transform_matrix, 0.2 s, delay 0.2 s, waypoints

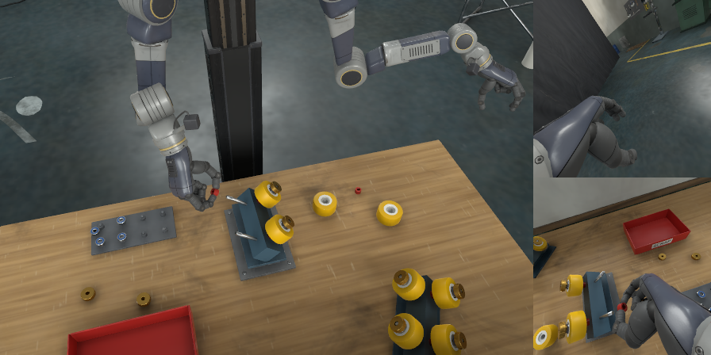R 425 -148 141, 3 68 -74, 76 -49 -42, 4, tips 18 33 106, 19 59 108, 6 44 65, -10 41 58, -21 41 52. L 266 698 80, 19 16 -97, -49 -84 -23, 62, tips 15 -8 124, 24 -85 125, 6 -85 125, -10 -40 67, -21 -39 59. Base. Camera 1009 -188 870, -63 16 -76, 26 97 0
right matrix: 0.645 0.764 0.025 0.425 0.551 -0.488 0.677 -0.148 0.529 -0.423 -0.736 0.141; gripper: 0.004; thumb: 0.018 0.033 0.106; index: 0.019 0.059 0.108; middle: 0.006 0.044 0.065; ring: -0.010 0.041 0.058; little: -0.021 0.041 0.052
left matrix: 0.850 -0.493 0.185 0.266 -0.521 -0.838 0.161 0.698 0.076 -0.233 -0.969 0.080; gripper: 0.062; thumb: 0.015 -0.008 0.124; index: 0.024 -0.085 0.125; middle: 0.006 -0.085 0.125; ring: -0.010 -0.040 0.067; little: -0.021 -0.039 0.059
base: 0.000 0.000 0.000

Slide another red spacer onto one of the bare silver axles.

right matrix: 0.631 0.775 0.015 0.426 0.572 -0.478 0.667 -0.140 0.524 -0.412 -0.745 0.131; gripper: 0.000; thumb: 0.018 0.036 0.105; index: 0.019 0.054 0.106; middle: 0.006 0.045 0.065
left gripper: 0.061; thumb: 0.015 -0.009 0.124; index: 0.024 -0.084 0.125; ring: -0.010 -0.040 0.066
